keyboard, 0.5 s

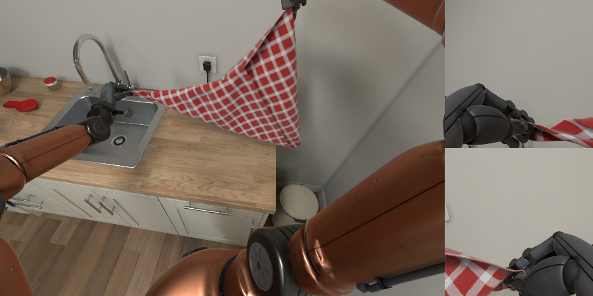R 164 179 554, 16 88 44, -30 -38 88, 0, tips 13 37 103, 18 42 105, 4 37 104, -11 38 102. L -316 442 580, 33 57 75, 43 62 -66, 0, tips 14 -42 104, 19 -46 107, 4 -36 104, -10 -38 103. Head -36 52. Camera 749, 0 79 61, 100 0 0

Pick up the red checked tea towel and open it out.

R> a62 r55 w1 i2 q8 l16 L> d62 f75 s20 k2 q3 l18
